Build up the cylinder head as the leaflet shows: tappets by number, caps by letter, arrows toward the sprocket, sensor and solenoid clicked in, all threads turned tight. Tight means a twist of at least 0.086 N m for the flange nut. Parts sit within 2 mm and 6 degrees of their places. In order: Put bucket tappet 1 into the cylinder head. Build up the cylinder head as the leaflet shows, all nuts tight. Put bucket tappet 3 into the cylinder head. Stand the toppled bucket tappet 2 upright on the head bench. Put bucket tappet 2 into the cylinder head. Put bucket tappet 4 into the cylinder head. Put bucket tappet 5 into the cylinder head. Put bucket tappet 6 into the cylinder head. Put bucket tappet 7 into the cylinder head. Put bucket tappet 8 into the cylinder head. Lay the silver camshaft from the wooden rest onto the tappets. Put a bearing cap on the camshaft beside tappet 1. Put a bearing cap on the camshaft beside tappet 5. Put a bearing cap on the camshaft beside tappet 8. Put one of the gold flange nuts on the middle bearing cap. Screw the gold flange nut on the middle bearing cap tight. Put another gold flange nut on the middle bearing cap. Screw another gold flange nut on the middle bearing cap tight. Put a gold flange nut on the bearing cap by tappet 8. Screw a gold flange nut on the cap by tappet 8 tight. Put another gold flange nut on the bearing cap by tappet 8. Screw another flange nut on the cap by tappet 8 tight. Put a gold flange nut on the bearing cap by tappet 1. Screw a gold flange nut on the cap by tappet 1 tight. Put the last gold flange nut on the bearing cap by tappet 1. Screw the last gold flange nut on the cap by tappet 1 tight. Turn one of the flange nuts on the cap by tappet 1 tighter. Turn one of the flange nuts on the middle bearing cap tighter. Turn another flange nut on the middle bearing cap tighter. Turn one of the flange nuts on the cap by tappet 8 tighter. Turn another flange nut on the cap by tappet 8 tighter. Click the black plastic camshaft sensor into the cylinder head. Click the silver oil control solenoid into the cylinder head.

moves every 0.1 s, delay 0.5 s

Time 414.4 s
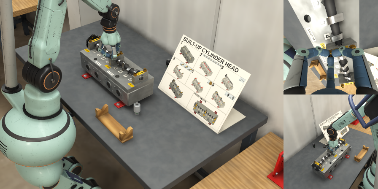C538 R468750638500600500599500486008t500488632i510506632m490506632e426632584

R500499500500515500500
R501499500500514500500
R501499500500514500500
R501499500500515500500
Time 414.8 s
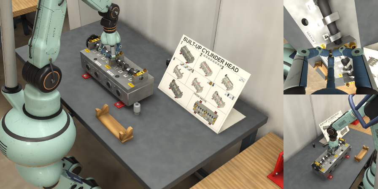C538 R468750638500600500595500469008t500488632i510506632m490506632e426632585

R501499500500515500500
R500499500500515500500
R500499500500514500500
R501499500500514500500
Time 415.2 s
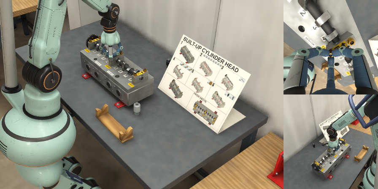C538 R468750638501600500586499448008t500488632i510506632m490506632e426632585

R501499500500514500500
R501499500500509500500
hold
hold
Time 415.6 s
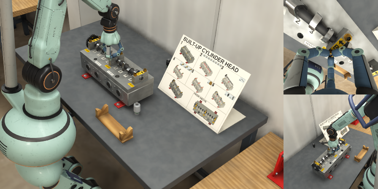C538 R468750638501600500572499430008t500488632i510506632m490506632e426632585

Rt500514490i481490484m518488484
Rt500505497i493496495m507496495
Rt500499500i501500500m499500500
Rt500497500i503502500m497502500
